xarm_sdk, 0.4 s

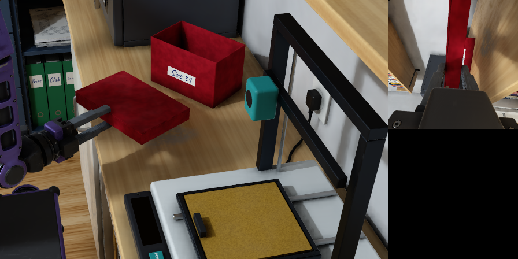R 415 -101 109, 86 51 0, 0 0 -100, 29. Camera 285 -1220 880, 23 78 -58, 97 -26 4
arm.set_servo_cartesian([414.9, -100.9, 109.0, -89.8, 0.0, -59.2])
arm.set_gripper_position(309)

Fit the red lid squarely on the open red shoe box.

arm.set_servo_cartesian([476.6, -37.4, 151.1, -89.6, -0.1, -57.3])
arm.set_gripper_position(0)
